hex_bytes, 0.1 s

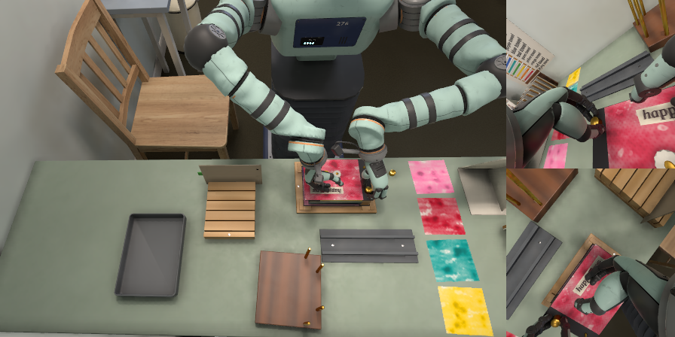R 170 791 341, 80 57 -19, -55 82 13, 35, tips 12 15 104, 20 63 105, 5 63 105. L 268 809 333, -1 100 0, -47 0 88, 16, tips 14 -24 105, 20 -53 105, 5 -52 105. Base. Camera 883, -5 89 45, 100 5 0

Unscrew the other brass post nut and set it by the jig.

8008008008008008007FF800800800800800800800800800800800800800800800AD28008008008008008008007EE800800800800
